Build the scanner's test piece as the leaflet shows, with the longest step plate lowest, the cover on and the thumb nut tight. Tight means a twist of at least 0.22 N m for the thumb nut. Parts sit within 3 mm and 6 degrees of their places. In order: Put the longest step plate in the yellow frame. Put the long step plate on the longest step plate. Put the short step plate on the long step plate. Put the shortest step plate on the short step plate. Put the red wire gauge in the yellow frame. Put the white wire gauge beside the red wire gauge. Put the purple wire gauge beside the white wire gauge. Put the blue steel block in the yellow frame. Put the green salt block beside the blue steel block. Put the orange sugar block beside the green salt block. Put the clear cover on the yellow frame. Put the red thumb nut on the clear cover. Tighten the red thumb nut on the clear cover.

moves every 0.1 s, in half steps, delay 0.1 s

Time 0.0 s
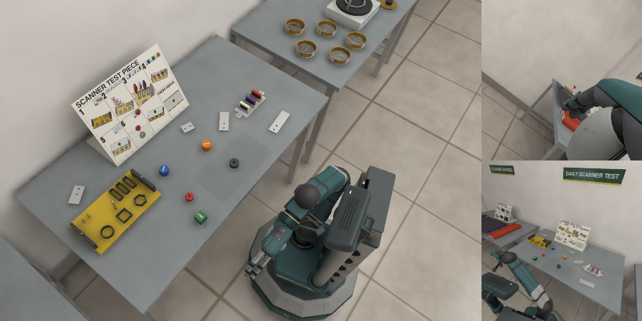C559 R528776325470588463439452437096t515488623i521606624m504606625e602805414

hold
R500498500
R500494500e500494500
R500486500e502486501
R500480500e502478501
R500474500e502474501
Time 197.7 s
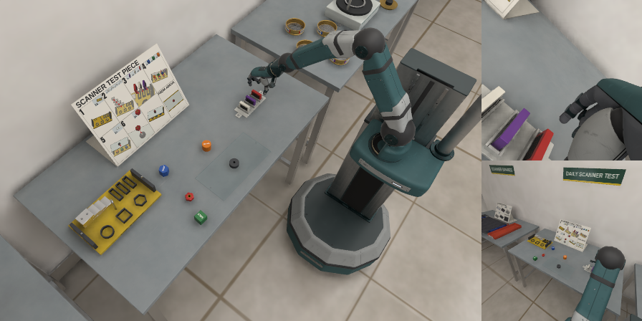C559 R532815534500600500421500561042t515508624i515586625m506544574e609702479

hold
R500500500
hold
hold
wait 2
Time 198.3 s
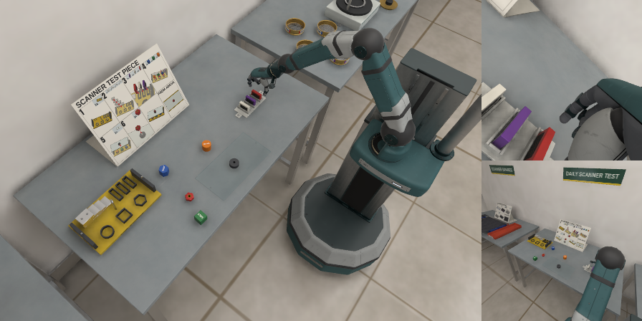C559 R532816534500600500421500561043t515507624i515587625m506544574e608703479

hold
R502500501500502500500
hold
R500500500500500500500
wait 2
R500502500
R500504500
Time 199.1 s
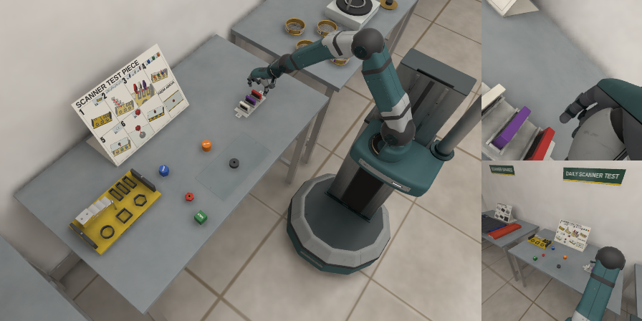C559 R532816534500600500421500562043t515507624i515587625m506544574e608703479

R497508500
R496514499
R497518497
R500520497
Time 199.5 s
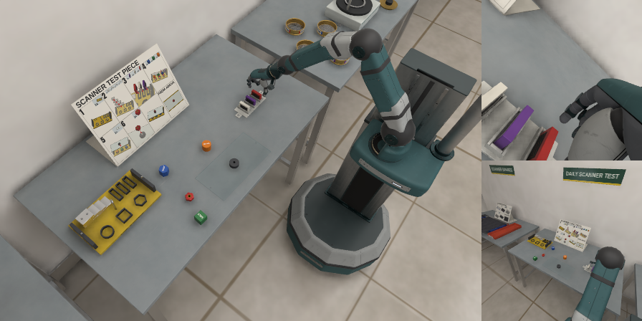C559 R531818534500600500421500561043t515507624i515587625m506544574e607704480

R501518498
R500514500
R500510500
R500506500
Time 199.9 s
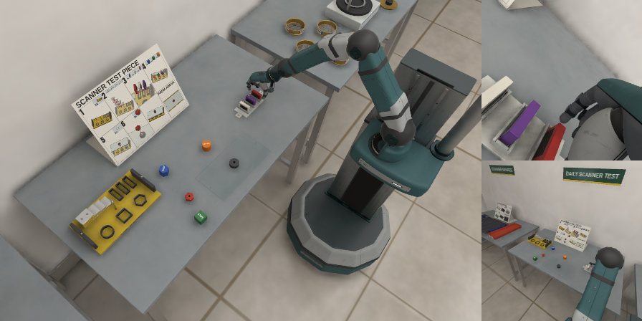C559 R531821534500600500421500561043t515507624i515587625m506544574e605706481

hold
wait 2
Rt500505500i500495500
hold
Ri500495500
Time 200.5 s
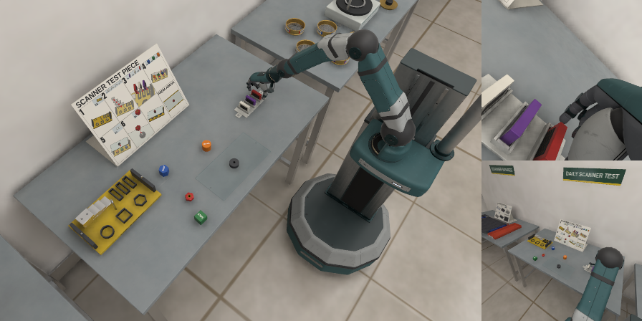C559 R531822534500600500421500561040t515509624i515584625m506544574e605706481

Rt500504500i500495500
Rt500504500i500495500
Ri500495500
Rt500504500i500495500
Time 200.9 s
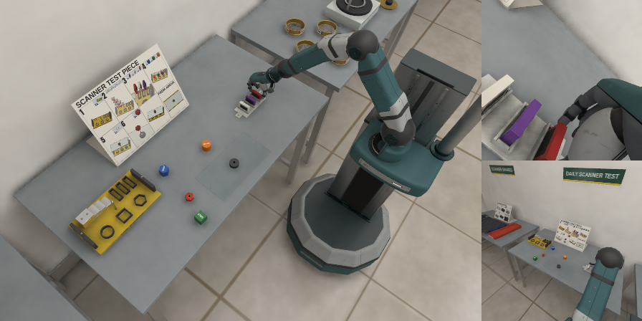C559 R531822534500600500421500561032t515514624i515578625m506544574e605706481

Rt500499500i500499500
Rt500504500i500496500m500500499
Rt501508499i501493499m500500497
Rt501511499i501490499
Rm500500497
Rt500512499i500489499m500500497
Rm500500497
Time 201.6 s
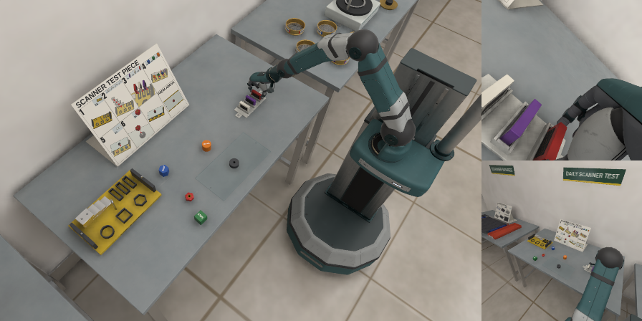C559 R531822534500600500421500561029t515516624i516576625m506544571e605706481

Ri501489498m500500497
Rm500500497
hold
Rm500500497
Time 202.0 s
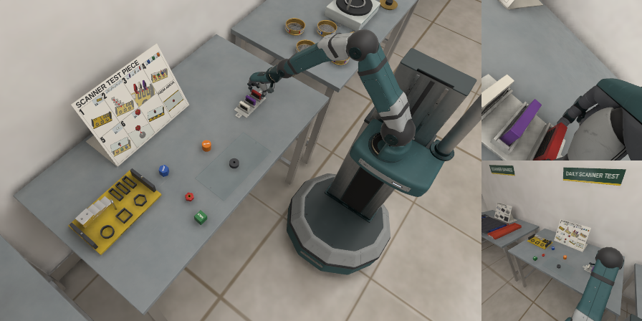C559 R531822534500600500421500561029t515516624i515576626m506544567e605706481

hold
hold
R501498498m500501498
R500496500
R500492500
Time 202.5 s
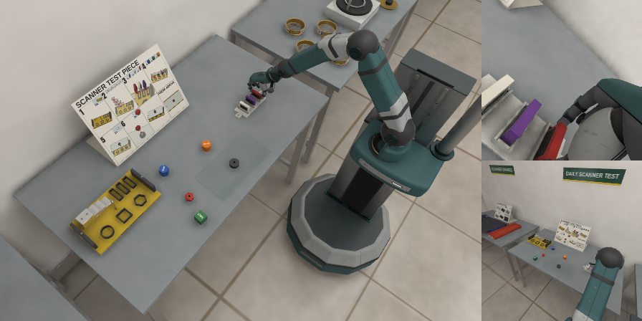C559 R532822533500600500421500561029t515516624i515576625m506544564e605706481

R500490500
R500488500
R500484500
R500480500
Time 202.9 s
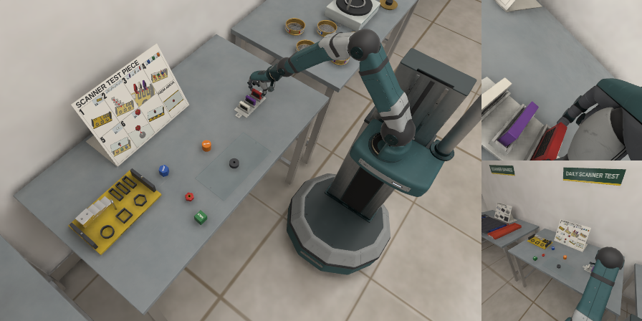C559 R532820534500600500421500561030t515516624i515576625m506545563e606705481

R500478500
R500474500
R497466503
R492454506
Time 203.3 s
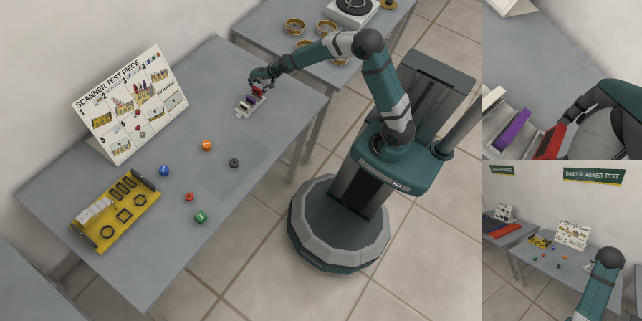C559 R531814534500600500421500561030t515516624i515576625m506545563e608703479

R479460516
R461474532
R447490542
R444494547
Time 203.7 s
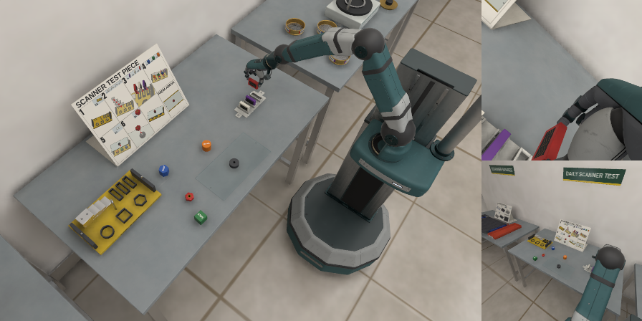C559 R525807539500600500421500561030t515516624i515576625m506545563e608703479

R443494544
R445494542
R451496538
R463498529
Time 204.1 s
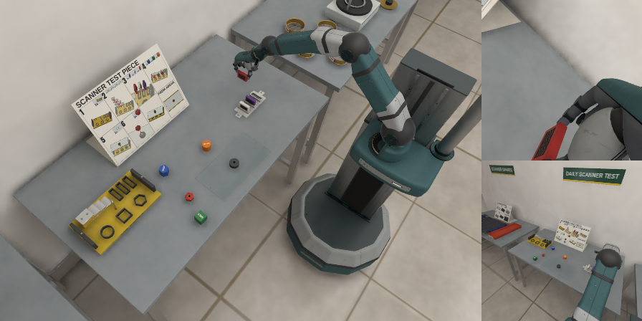C559 R513806548501600499421501561030t515516624i515576625m506545563e601712485

R479498519
hold
R499498502
hold
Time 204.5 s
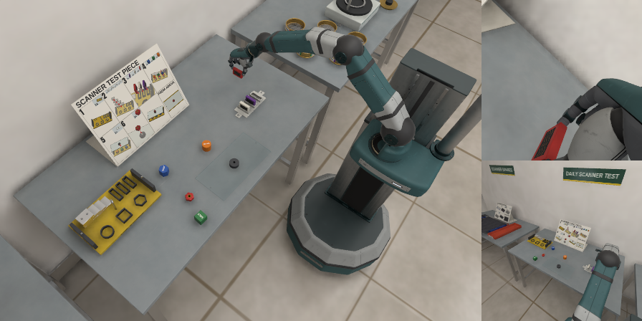C559 R510806552500600500421501562030t515516624i515576625m506545563e598717487

hold
B501500500
B505500500
B511500500
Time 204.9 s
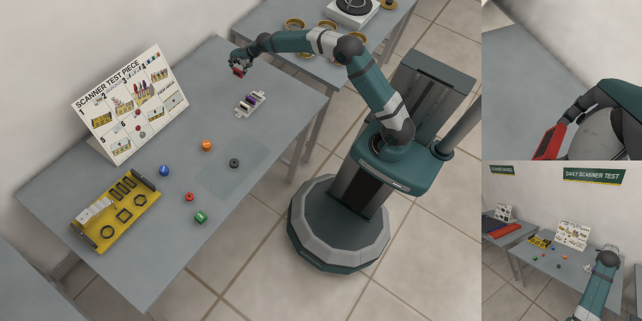C559 R509806551500600500421500562030t515516624i515576625m506545563e598717487

Rt502511498 B518500500
B525500500
B531500500
B536500500
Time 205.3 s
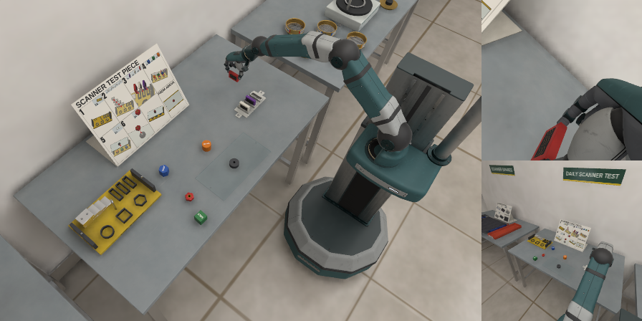C559 R504806545500600500421500562030t516516624i515576625m506545563e593717481

B541500500
B547500500
B552500500
B556500500
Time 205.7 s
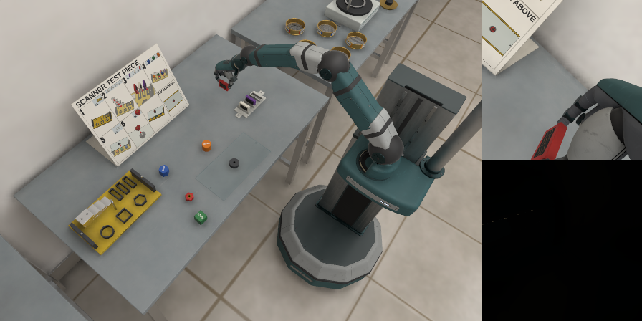C559 R493806530500600500421500562030t516516624i515576625m506545563e583717468

B560500500
B563500500
B566500500
B569500500
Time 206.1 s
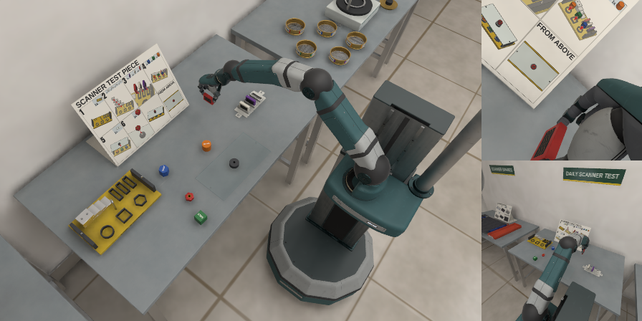C559 R477806509500600500421500562030t516516624i515576625m506545563e567717447

B572500500
Rt500511499 B573500500
B574500499
B574500499
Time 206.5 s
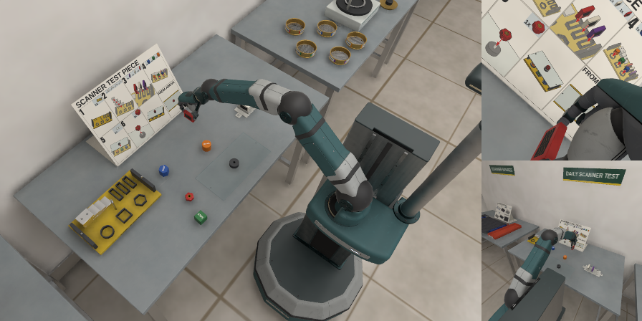C559 R458806484500600500421500562030t516516624i515576625m506545563e549717423

R500500500 B574500500
B573500500
B572500500
B570500500
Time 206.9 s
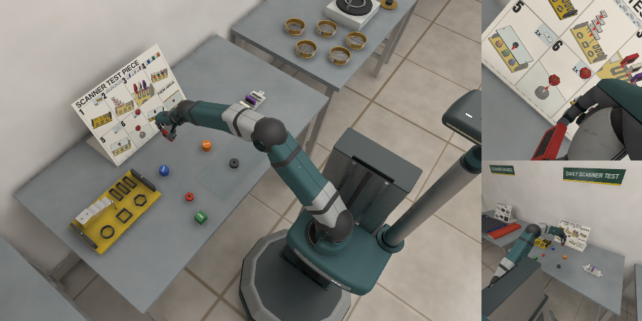C559 R439806459500600500421500562030t516516624i515576625m506545563e529717398

B568500500
B565500500
B562500500
B559500500
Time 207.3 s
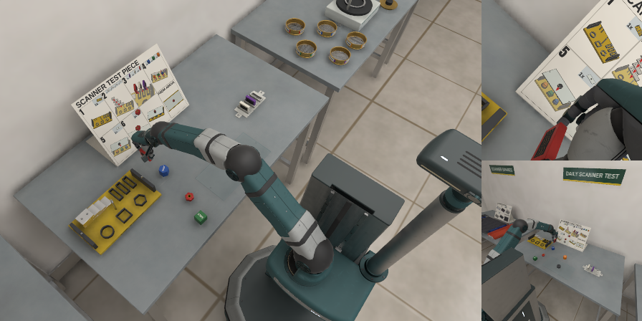C559 R421806436500600500421500562030t516516624i515576625m506545563e511717375

B554500500
B549500500
B545500500
B540500500
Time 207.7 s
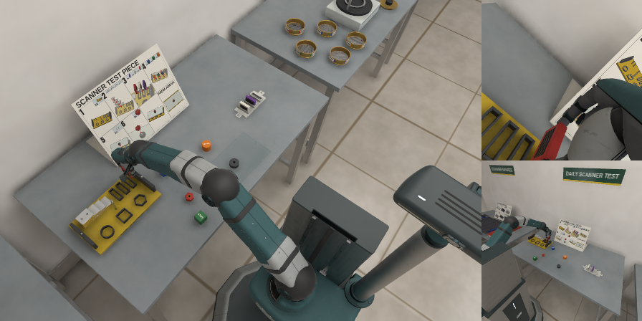C559 R407806418500600500421500562030t516516624i515576625m506545563e497717356

B534500500
B528500500
B522500500
B516500500
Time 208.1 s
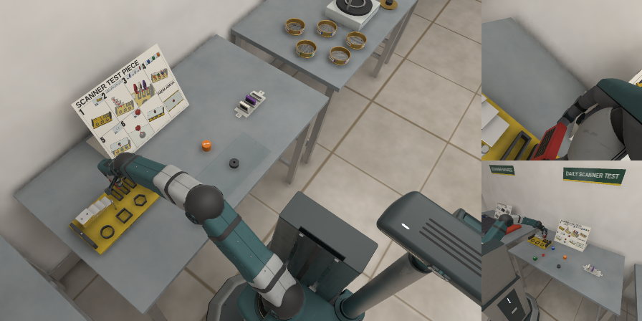C559 R399806407500600500421500562030t516516624i515576625m506545563e487717344

B509500500
hold
hold
hold
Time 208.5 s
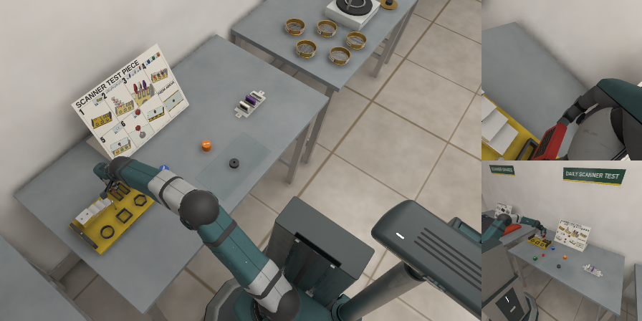C559 R396806404500600500421500562030t516516624i515576625m506545563e485717340

hold
R500502500
R502506501
R502510501t499512498
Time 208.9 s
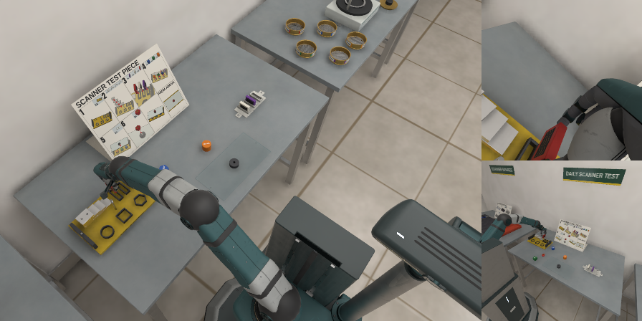C559 R397806405500600500421500562030t516516624i515576625m506545563e485717340

R501512498
R503516500
R503522500
R503524500
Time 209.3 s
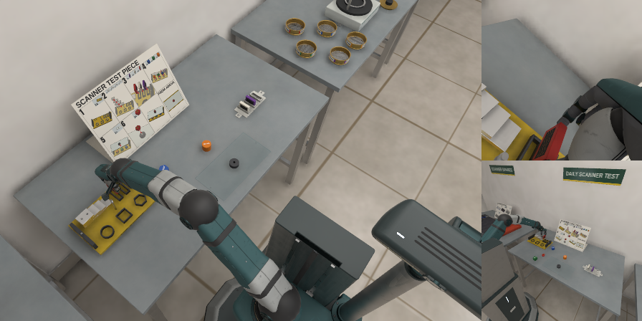C559 R397809405500600500421500562029t514516624i515576625m506545563e484718341

R503522497
R503520497
R501516498t502511499
R500512500
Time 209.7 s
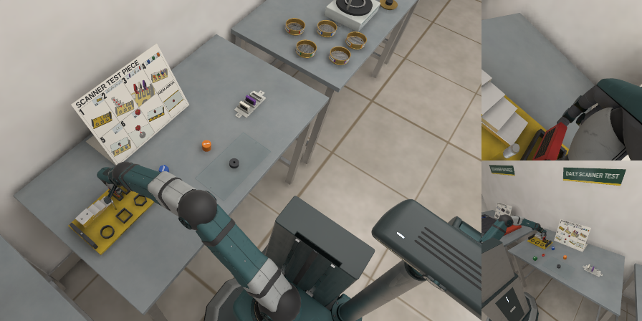C559 R397814404500600500421500562029t514516624i515576625m506545563e483719341

R500508500
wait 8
R500500500
R500502500
R500504500
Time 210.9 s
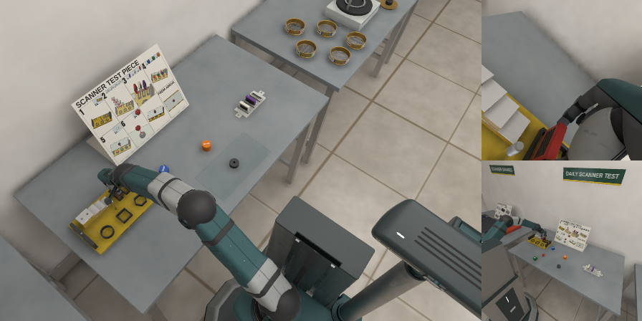C559 R397816404500600500421500562030t515516624i515576625m506545563e483720342

hold
R500502500
R500504500
R500504500
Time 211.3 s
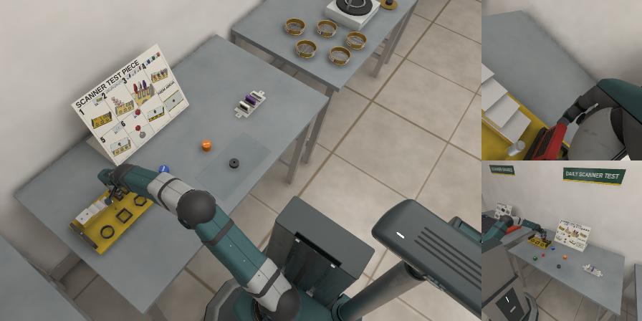C559 R397816404500600500421500562030t515516624i515576625m506545563e483720342

R500504500
R500504500
R500506500
R500508500
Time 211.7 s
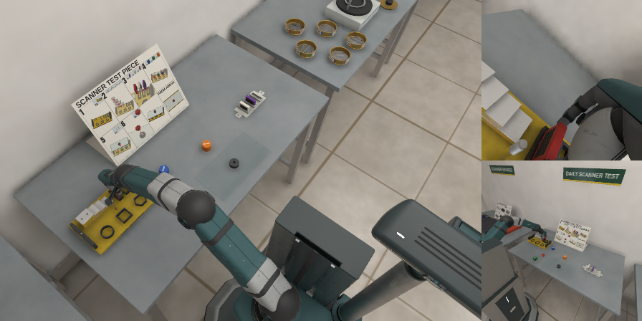C559 R397817404500600500421500562030t515516624i515576625m506545563e482721342

R500506500
R500504500
hold
R500502500
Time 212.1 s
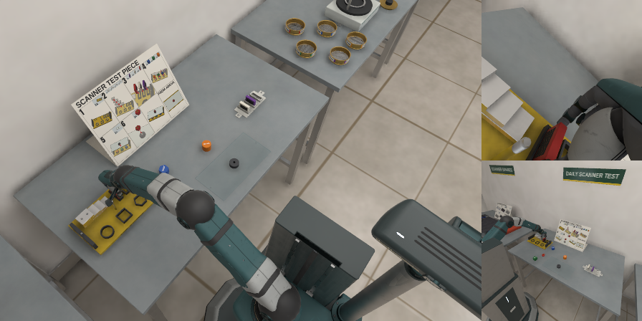C559 R397819404500600500421500562030t515516624i515576625m506545563e482722342

hold
R500502500
R501502498
R501502498
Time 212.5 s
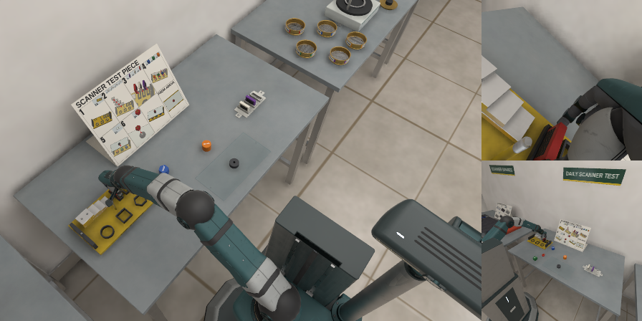C559 R397819404500600500421500562030t515516624i515576625m506545563e482722342

R500502500
hold
R500502500
hold
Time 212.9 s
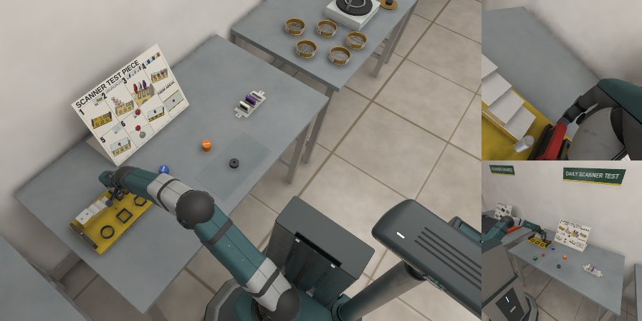C559 R397820404500600500421500562030t515516624i515576625m506545563e482722343

hold
Rt500509499i500492499
Rt500503500i500497500
R500500500t500499500i500501500
Rt500497500i500503500
Rt500495500i500505500
Rt500491500i500510500m500499505
Rt500493500i500508500m500498507
Rt500496500m500498508
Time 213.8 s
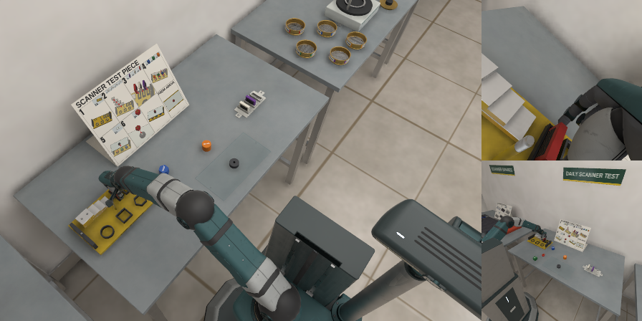C559 R397820404500600500421500562038t515511624i515582626m506544564e482722343

Ri500501500m500500506
Rm500501504
Rm500501503
hold
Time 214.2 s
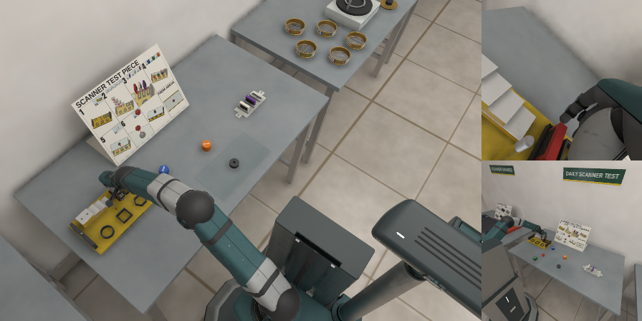C559 R397820404500600500421500562044t515506624i515587626m506543572e482722343

R500498500
hold
R500496500
R500488500
R500476500
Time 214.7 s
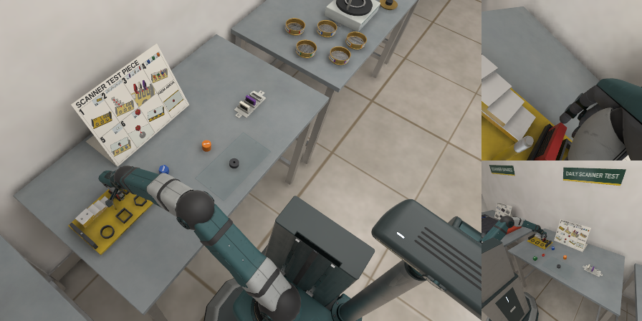C559 R397819404500600500421500562044t515506624i515587626m506544574e482722342

R503460497
R510450490
R530466473
R547488456
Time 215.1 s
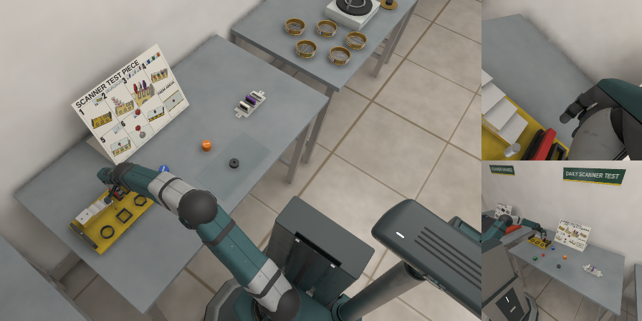C559 R398812403500600500421500562044t515506624i515587626m506544574e484718341

R556500448
R556500448500498500500
R555500449
R552502452
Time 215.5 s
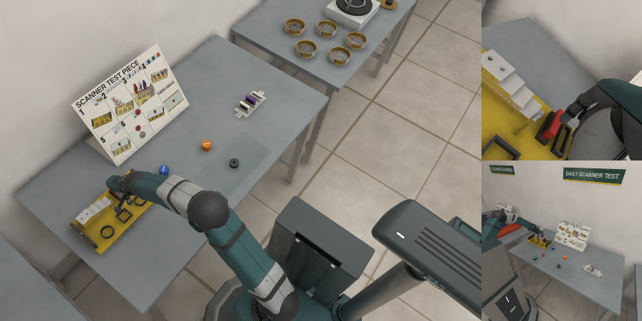C559 R409810393499600500421499561044t515506624i515587626m506544574e491707334

R539502465
R523502478
R512502489
hold
